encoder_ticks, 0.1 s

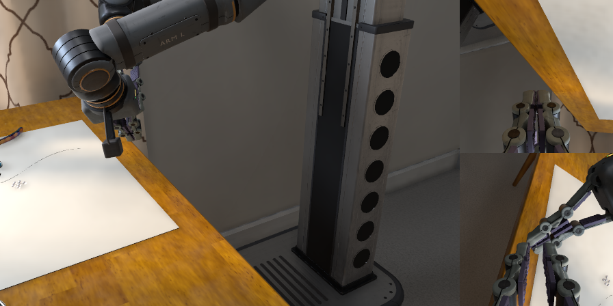R joints -8 -6 92 44 -75 56, 424 -11 90, 20 74 -64, 86 18 48, 14. L joints 29 -7 43 28 -97 70, 443 32 54, -41 -52 -75, 88 -43 -19, 0. Torso joints 825. Camera 693 794 408, -45 -77 -45, -86 51 0
1959,1974,3092,2550,1199,2687,14,2374,1971,2541,2365,947,2842,0,825

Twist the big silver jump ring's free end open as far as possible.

1937,2022,3160,2589,1168,2722,14,2319,1989,2645,2334,948,2697,0,825
